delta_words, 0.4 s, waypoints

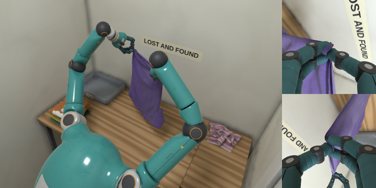R 115 583 885, 14 71 69, -76 53 -38, 0, tips 0 -3 140, 12 7 144, -12 6 144. L -31 581 1135, 58 65 49, 65 -73 21, 0, tips 0 5 142, 12 -6 144, -12 -8 146. Base. Camera 1885, 2 63 78, 100 -4 0

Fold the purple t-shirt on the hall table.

R left 50 away 20 tipaway 3 ccw 1 tipleft 11t500518488i500482491m500482490 L left 15 away 25 tipaway 3 cw 5 tipleft 3 open 1t500486492i500513494m500516493 B500500500
